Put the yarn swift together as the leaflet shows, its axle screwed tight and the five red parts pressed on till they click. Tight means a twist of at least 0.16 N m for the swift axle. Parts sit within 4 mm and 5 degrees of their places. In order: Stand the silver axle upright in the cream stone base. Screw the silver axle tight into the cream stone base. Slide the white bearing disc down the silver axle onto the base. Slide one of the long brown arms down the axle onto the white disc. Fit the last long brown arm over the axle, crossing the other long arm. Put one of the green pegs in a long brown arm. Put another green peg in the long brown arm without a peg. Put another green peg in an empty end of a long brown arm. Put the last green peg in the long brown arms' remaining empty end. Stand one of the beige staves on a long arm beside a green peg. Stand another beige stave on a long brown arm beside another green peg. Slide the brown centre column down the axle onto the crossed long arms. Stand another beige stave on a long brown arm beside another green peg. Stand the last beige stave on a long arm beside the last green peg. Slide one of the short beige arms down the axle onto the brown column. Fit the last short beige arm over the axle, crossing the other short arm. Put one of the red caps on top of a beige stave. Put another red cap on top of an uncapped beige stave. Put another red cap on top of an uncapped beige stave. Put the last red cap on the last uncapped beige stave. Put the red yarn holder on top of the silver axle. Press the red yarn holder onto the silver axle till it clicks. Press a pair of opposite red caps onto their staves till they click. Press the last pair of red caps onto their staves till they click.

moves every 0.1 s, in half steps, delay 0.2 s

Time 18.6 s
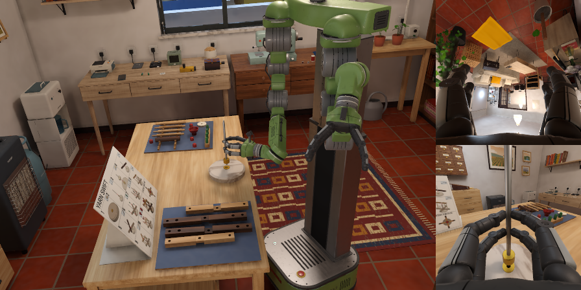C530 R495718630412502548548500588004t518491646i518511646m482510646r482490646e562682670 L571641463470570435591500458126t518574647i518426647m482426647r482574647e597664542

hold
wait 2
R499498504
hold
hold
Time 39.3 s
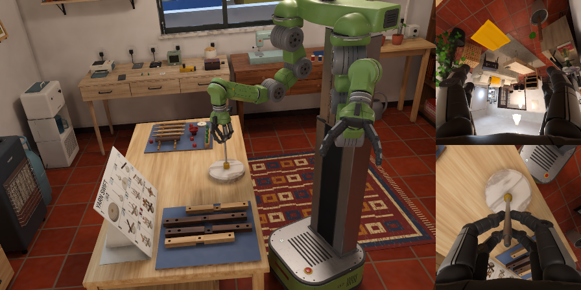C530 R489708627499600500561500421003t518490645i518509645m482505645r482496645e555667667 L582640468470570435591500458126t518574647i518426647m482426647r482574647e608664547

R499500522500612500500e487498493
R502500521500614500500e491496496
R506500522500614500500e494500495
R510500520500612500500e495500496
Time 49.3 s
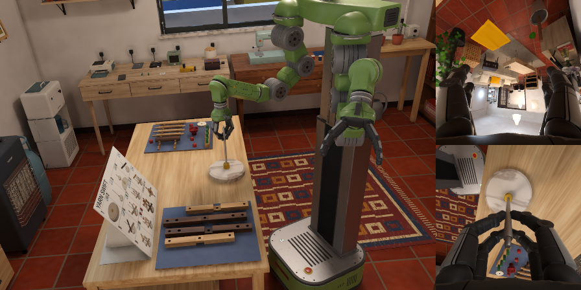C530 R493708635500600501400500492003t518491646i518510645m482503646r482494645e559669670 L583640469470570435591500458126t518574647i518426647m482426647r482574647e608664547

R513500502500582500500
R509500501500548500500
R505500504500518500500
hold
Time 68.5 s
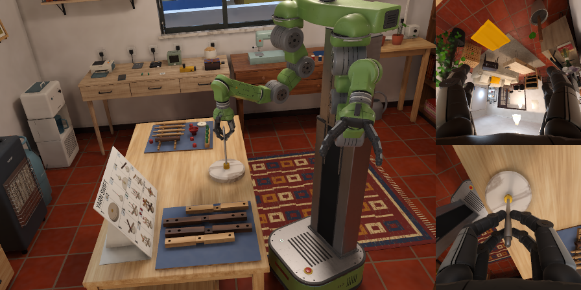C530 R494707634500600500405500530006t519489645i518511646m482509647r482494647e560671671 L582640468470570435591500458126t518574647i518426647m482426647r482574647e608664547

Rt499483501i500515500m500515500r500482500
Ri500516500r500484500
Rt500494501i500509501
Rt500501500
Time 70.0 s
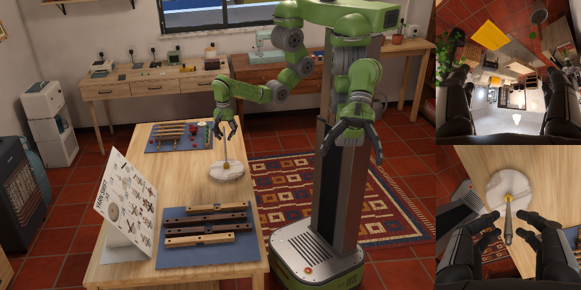C530 R495708635500600500405500530028t518478646i518522646m482522647r482479646e560671671 L582640468470570435591500458126t518574647i518426647m482426647r482574647e608664547

R489500505500420500500t500499501i500502501m500502501r500497501
R487500501500398500500
R487500498500386500500e479474485
R486502495500382500500
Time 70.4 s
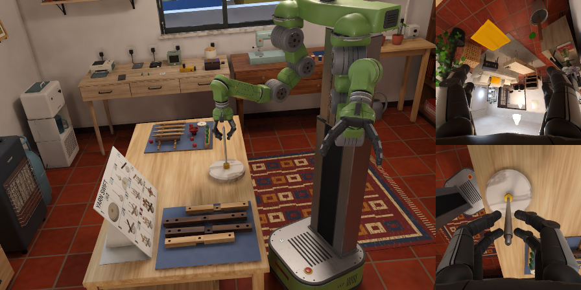C530 R492708635500600501402500479023t518480647i518519646m482519646r482481646e559669670 L582640468470570435591500458126t518574647i518426647m482426647r482574647e608664547

R487502493499382502500m500501500
R491502491499382502500
R495500489500382500500
R498500486500382500500
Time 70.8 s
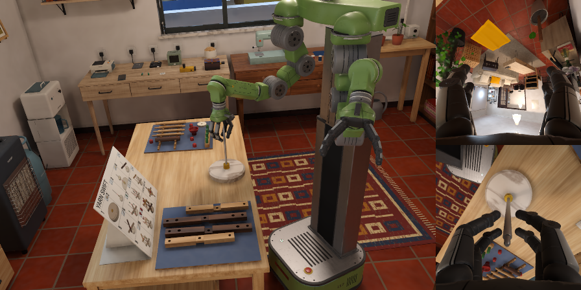C530 R489708632500600501451500413025t518480647i518520647m482520647r482480646e557664669 L582640468470570435591500458126t518574647i518426647m482426647r482574647e608664548

R501500486500382500500
R505500486500382500500e484490484
R508500489500390500500e488498486
R510502493498404499500e488504486
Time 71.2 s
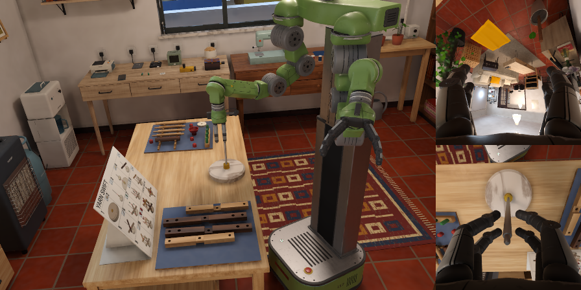C530 R489707629500600501524501403025t518480647i518520647m482520647r482480646e556661668 L582640468470570435591500458126t518574647i518426647m482426647r482574647e608664547

R510502497498432499500e489504487
R504502501499466502500
hold
R502502504500500500500
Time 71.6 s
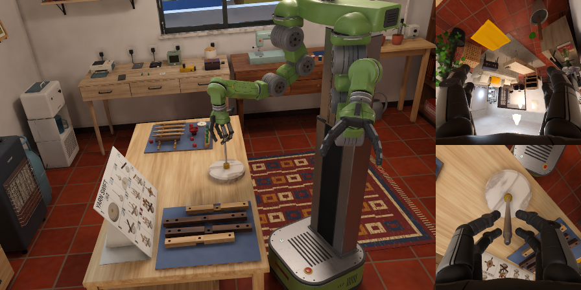C530 R490708627500600500574500433025t518480647i518520647m482520647r482480646e557661668 L582640468470570435591500458126t518574647i518426647m482426647r482574647e608664547

hold
hold
Rt500506500i500495500m500495500r500504500
hold
Rt500506500i500495500m500495500r500504500
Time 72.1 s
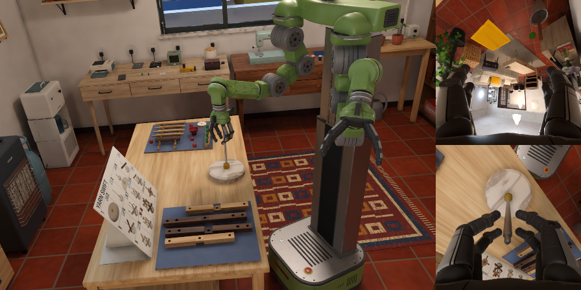C530 R490708626499600500575500434024t518480647i518520647m482520647r482480646e557661668 L582640468470570435591500458126t518574647i518426647m482426647r482574647e608664547

Rt500506500i500495500m500495500r500504500
Rt500506500i500495500m500495500r500504500
Rt500506500i500495500m500495500r500504500
Rt500500499i500495500m500495500r500504500
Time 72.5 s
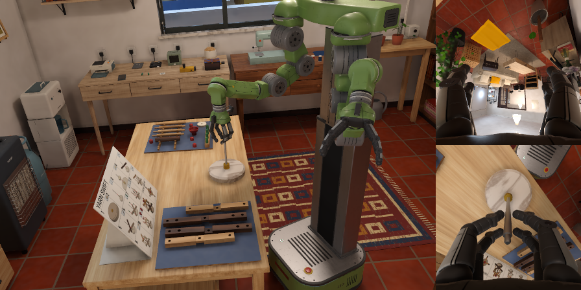C530 R490708626499600500575500434010t518488647i518514647m482514647r482485646e557661668 L582640468470570435591500458126t518574647i518426647m482426647r482574647e608664547

Ri500499500m500495500r500504500
Ri500500499m500494500r500504500
Rr500505500
hold
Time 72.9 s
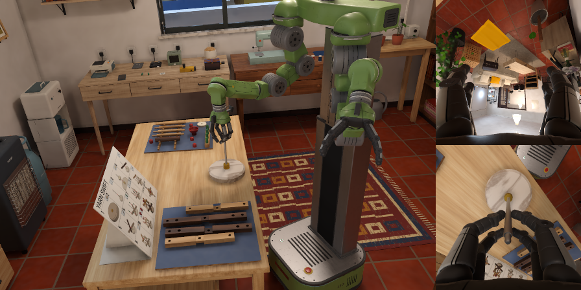C530 R490708626499600500575500434009t518488647i518512647m482507647r482490646e557661668 L582640468470570435591500458126t518574647i518426647m482426647r482574647e608664547

Rr500505500
R501502508498516499500t500504499i500495499m500494498r500504498
R499502512498548499500t500507497i500490496m500489494r500508495
R497502515500578500500t500509496i500486494m500485492r500512493
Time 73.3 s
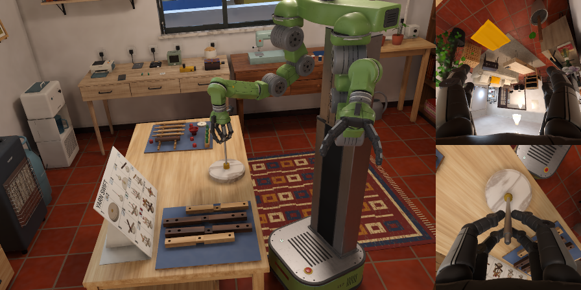C530 R490708627500600500572500431008t518488647i518512646m482506647r482493647e557661668 L582640468470570435591500458126t518574647i518426647m482426647r482574647e608664547

R496500519500598500500
R498500520500608500500
R499500522500612500500m500487494
R502500521500614500500
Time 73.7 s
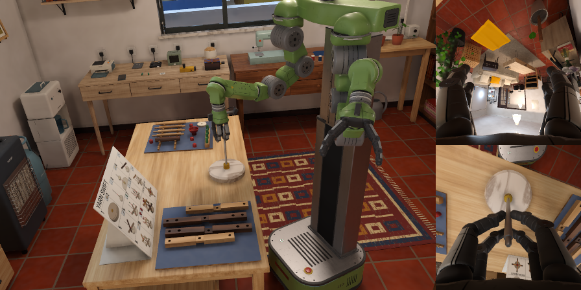C530 R489708630500600500516500401005t518490646i518511646m482504646r482493646e556665668 L582640468470570435591500458126t518574647i518426647m482426647r482574647e608664547

R505500521500614500500e492514494
R506500519500612500500e494504495
R507500517500612500500e498498496
R509500519500614500500e498498496
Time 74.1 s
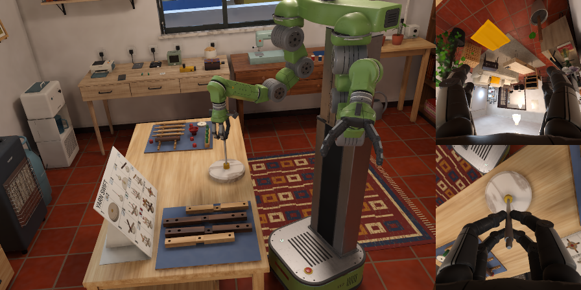C530 R490708632500600500439500421002t518491645i518510646m482504646r482493646e557669669 L583640468470570435591500458126t518574647i518426647m482426647r482574647e608664547

R512500518502614501500e500502497
R513500517502606501500t500505498e500506497
R513500512500592500500i500491496e495512494 Le498502486
R510500510500566500500
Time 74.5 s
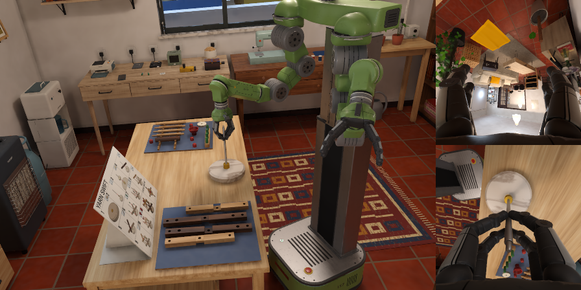C530 R493708634500600500401500488000t518493644i518507645m482504646r482493646e560669670 L582641468470570435591500458126t518574647i518426647m482426647r482574647e608664547

R506500509500532500500t500504499r500513495
hold
R503500510500500500500i500492496
Rt500505498m500486493
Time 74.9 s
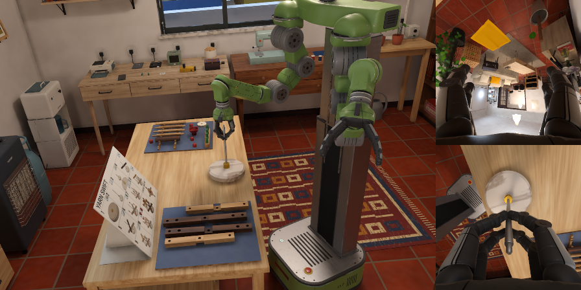C530 R494707634500600500402500519000t519494645i518506645m482504646r482493646e560671671 L582640468470570435591500458126t518574647i518426647m482426647r482574647e608664548

Rt500503498i500494497m500489494r500511495
Rt500494500i500504500m500502498r500499498
Rt500484502i500515502m500516500r500486500
Rt500482502i500519502m500521501r500482501
R504502508t500486501i500516501
Rt500494500i500508500
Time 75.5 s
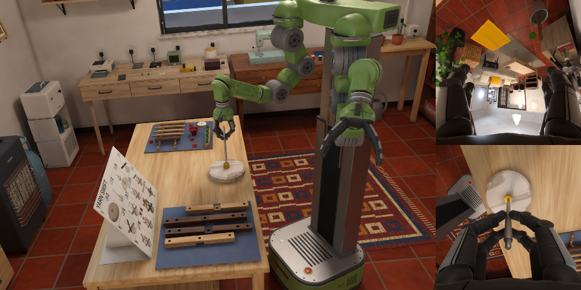C530 R494707635500600500402500519016t519483646i518515646m482512646r482487646e560671671 L582640468470570435591500458126t518574647i518426647m482426647r482574647e608664548

Rm500503500
hold
hold
hold
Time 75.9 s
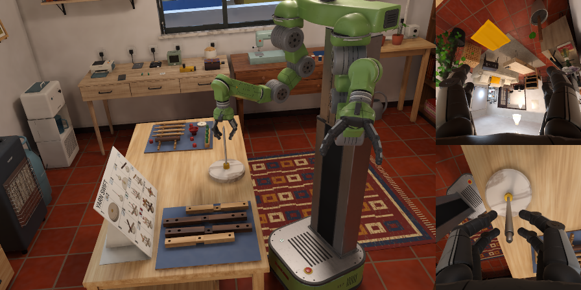C530 R494707635500600500402500518036t519474646i518526646m482525647r482475647e560671671 L582640468470570435591500458126t518574647i518426647m482426647r482574647e608664547

hold
Rt500502500i500498500m500496500r500503500
Rt500505500i500496500m500495500r500504500
Ri500496500r500504500
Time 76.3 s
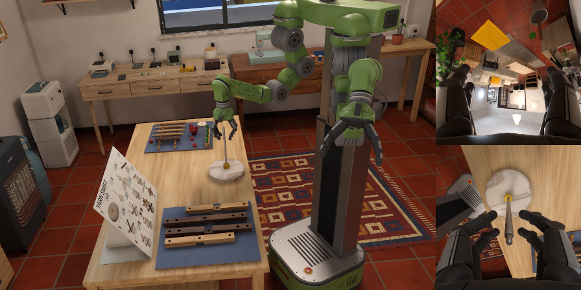C530 R494707635500600500402500518035t519474646i518526646m482525647r482475647e560671671 L582640468470570435591500458126t518574647i518426647m482426647r482574647e608664547

Rt500501500i500499500m500498499r500502499
Rt500504498i500493498m500492497r500509497
Rt500501500i500498500m500500499r500501500
R501500506500496500500t500502500i500497500m500497500r500503500
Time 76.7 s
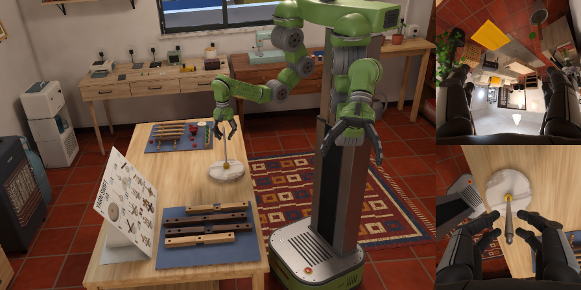C530 R494707635500600500402500518028t519478646i518522646m482520646r482479646e560671671 L582640468470570435591500458126t518574647i518426647m482426647r482574647e608664547

R496500505500470500500t500505499i500493498m500493498r500506498
R490502503500440500500t500500501i500501501m500503501r500497501
R487502501500412500500t500498501
R486500499500398500500m500506502
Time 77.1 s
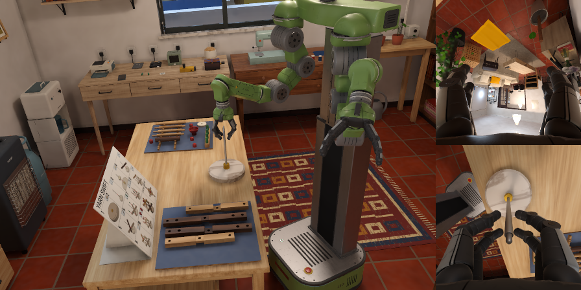C530 R493707635500600500400500497018t519483645i518516645m482514645r482485645e560670670 L583640468470570435591500458126t518574647i518426647m482426647r482574647e608664547

R487500498500392500500
R489502495500390500500
R491502491499390502500e481476486
R494502491497390500500e482474484 Le494504481
